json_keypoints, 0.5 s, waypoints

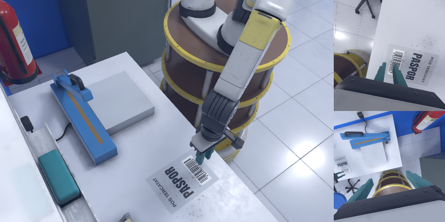R 510 -49 449, 0 0 -100, 0 -100 0, 110. L 508 453 51, 0 0 -100, 100 4 0, 24. Camera 910 729 856, -40 -48 -78, -82 57 7
{"right": {"points": [510.5, -48.5, 568.9, 510.3, 16.3, 448.8, 510.3, -113.7, 449.0]}, "left": {"points": [508.3, 452.8, 171.2, 529.8, 453.4, 51.1, 486.1, 451.8, 51.3]}}

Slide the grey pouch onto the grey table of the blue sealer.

{"right": {"points": [510.5, -48.4, 568.8, 510.4, 16.5, 448.8, 510.4, -113.5, 448.9]}, "left": {"points": [509.1, 454.5, 133.7, 530.4, 455.1, 13.6, 486.7, 453.5, 13.8]}}
